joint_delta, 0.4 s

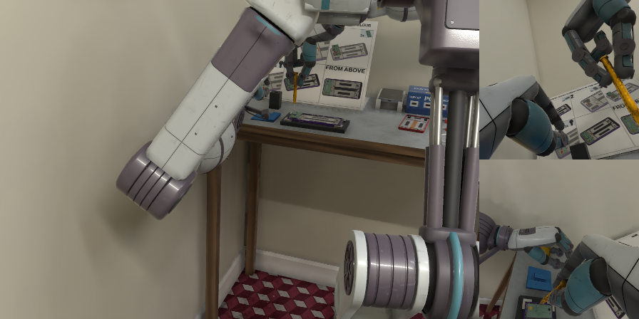R joints 117 14 -105 108 -128 47 -126, 599 256 950, 6 6 -100, 54 84 8, 0, tips 24 46 153, 26 69 155, 9 56 79. L joints 11 34 2 110 23 11 24, 682 352 903, 88 -31 -36, -41 -10 -91, 0, tips 22 -45 154, 25 -71 155, 9 -54 93. Torso joints 463. Base. Camera -818 214 1254, 92 13 -37, 15 -99 3

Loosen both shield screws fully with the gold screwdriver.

R491496502511476520529500t504519493i501481493m500500501 L487502506507501504501501t500500500i500500501m500499500 B500500500
